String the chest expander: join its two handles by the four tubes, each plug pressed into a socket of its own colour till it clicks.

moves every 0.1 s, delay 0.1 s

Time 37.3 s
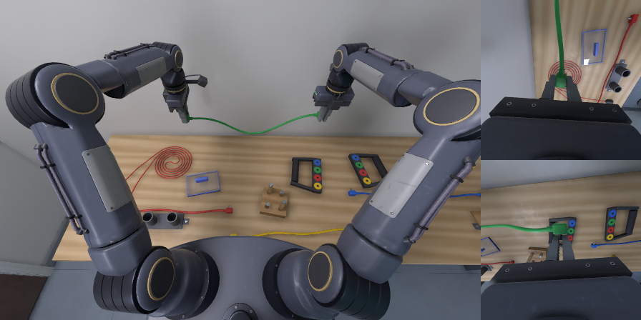C557 R572632380500600500600500498006e581555304 L447632382500600500499500400021e425550309

B494434500
B493431500
B493429500
B493428500
B492425500
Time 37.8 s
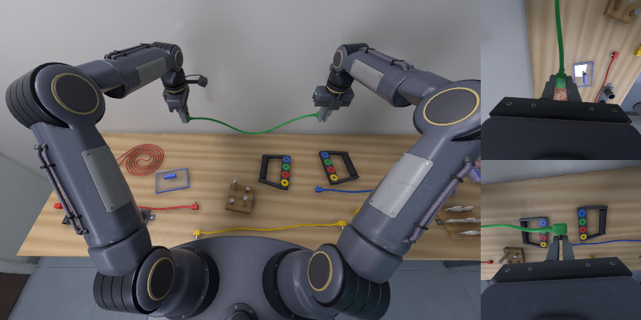C557 R572632380500600500600500498006e583555304 L447632382500600500499500400021e427550309

B492426500
B492425499
B493425500
B493427500
B493431500
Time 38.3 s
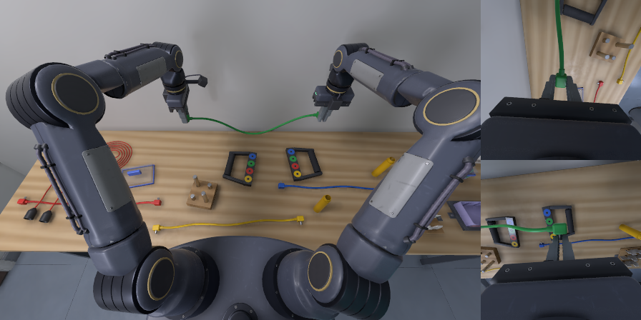C557 R572632380500600500600500498006e579555305 L447632382500600500499500400021e424550310

B494436500
B494439500
B495445500
B495449500
B495454500
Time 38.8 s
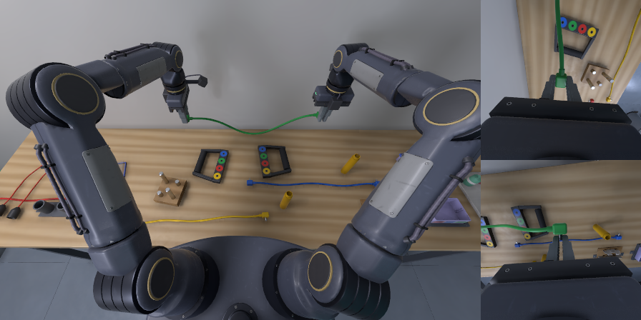C557 R572632380500600500600500498006e580555305 L447632382500600500499500400021e425550310

B496461500
B497469500
B498476500
B498483500
B499490500
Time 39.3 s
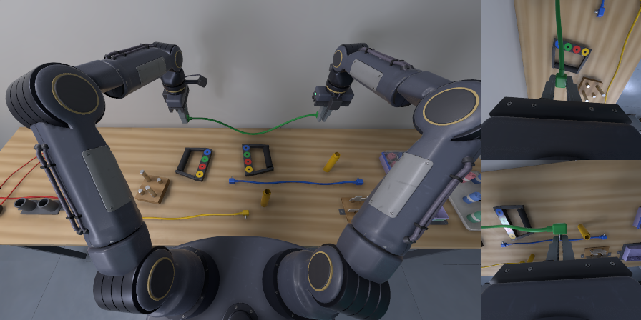C557 R572632380500600500600500499006e582555304 L446632382500600500499500400021e426550309

hold
hold
hold
hold
hold
